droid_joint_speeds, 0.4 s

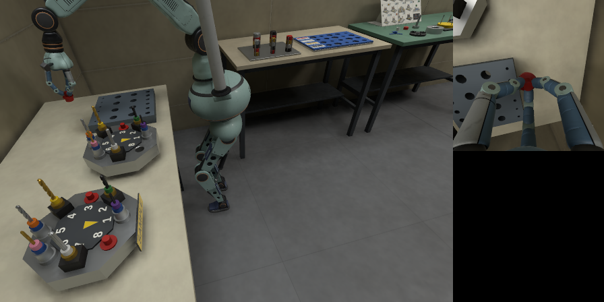R joints -25 27 85 0 52 52, 522 260 1049, 14 12 -98, 88 -47 6, 11, tips 0 -15 146, 12 7 146, -10 6 146. Torso joints 288. Base. Camera -58 1191 1437, -3 -77 -63, -100 8 -5

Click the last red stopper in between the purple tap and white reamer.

[-0.34, -0.21, 0.19, 0.08, 0.09, -0.42, 0.91, 0.000, 0.000, 0.000, 0.000, 0.000, 0.000, 0.000, 0.000, 0.000, 0.000, 0.000, 0.000, 0.000]
